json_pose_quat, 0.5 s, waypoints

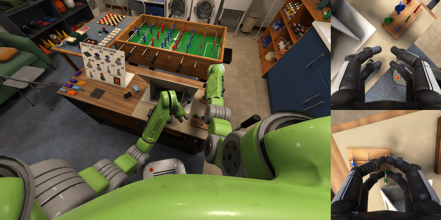R 545 -424 837, -9 -11 -99, -78 63 0, 0, tips 18 -6 145, 18 6 145, -18 9 147, -18 -10 147. L 398 -170 913, 10 -40 -91, -97 -24 0, 17, tips 18 17 146, 18 -17 146, -18 -17 146, -18 17 146. Base. Camera 100 -13 1545, 49 -8 -87, -16 -99 0
{"right": {"position": [0.545, -0.424, 0.837], "rotation": [0.066, 0.430, -0.900, 0.031], "gripper": 0.000, "thumb": [0.018, -0.006, 0.145], "index": [0.018, 0.006, 0.145], "middle": [-0.018, 0.009, 0.147], "ring": [-0.018, -0.010, 0.147]}, "left": {"position": [0.398, -0.170, 0.913], "rotation": [0.128, 0.769, -0.605, 0.165], "gripper": 0.017, "thumb": [0.018, 0.017, 0.146], "index": [0.018, -0.017, 0.146], "middle": [-0.018, -0.017, 0.146], "ring": [-0.018, 0.017, 0.146]}, "base": [0.000, 0.000, 0.000]}

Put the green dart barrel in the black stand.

{"right": {"position": [0.470, -0.370, 0.874], "rotation": [-0.053, 0.653, -0.754, -0.047], "thumb": [0.018, -0.001, 0.143], "index": [0.018, -0.003, 0.141], "middle": [-0.018, -0.003, 0.141], "ring": [-0.018, 0.003, 0.141]}, "left": {"position": [0.397, -0.170, 0.913], "gripper": 0.018, "thumb": [0.018, 0.017, 0.147]}}
